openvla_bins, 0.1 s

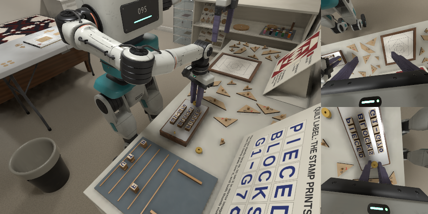R 164 -23 846, 4 74 67, -56 -54 63, 25. L 299 -359 896, 4 74 67, 63 -54 56, 128. Base. Camera 1387, -4 -74 -67

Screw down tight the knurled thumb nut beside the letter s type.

128 128 128 128 135 135 31 128 128 128 128 128 128 255 128 128 128
